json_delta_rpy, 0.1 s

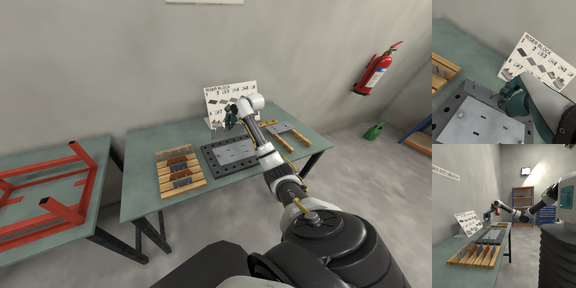R 572 -450 166, 6 13 -99, 98 -18 4, 0, tips 16 39 124, 23 53 125, 6 53 125, -10 40 59, -21 39 54. Base. Head -32 42. Camera 75 -50 636, 61 -39 -69, -53 -85 1

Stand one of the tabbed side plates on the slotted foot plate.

{"arm": {"position": {"x": -7.4, "y": -13.5, "z": -11.2}}}
